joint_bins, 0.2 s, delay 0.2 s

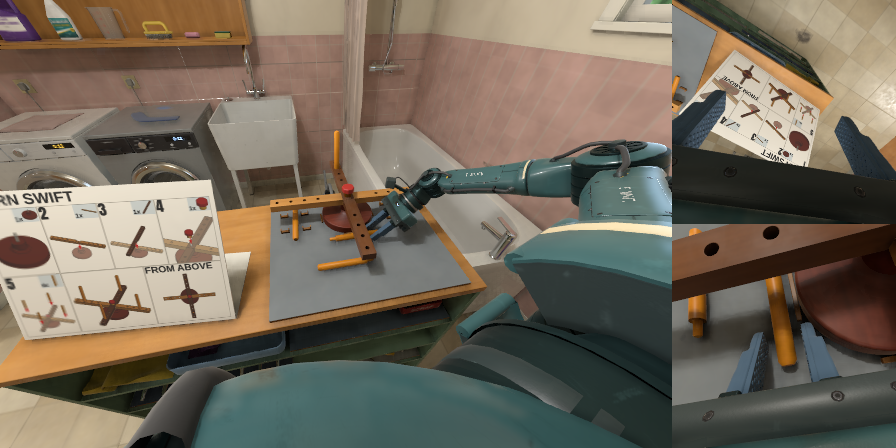R joints 87 74 -117 84 -33 51 -96, 455 -362 26, 22 67 -71, 95 -31 0, 34. L joints -14 147 49 86 146 -107 38, 354 220 491, 0 0 -100, 0 100 0, 110. Torso joints 443. Base. Head -29 43. Camera 101 -40 495, 63 -36 -69, -49 -87 0

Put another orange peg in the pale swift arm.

128 128 128 128 128 128 128 17 128 128 128 128 128 128 128 255 128 128 128 128 128 128
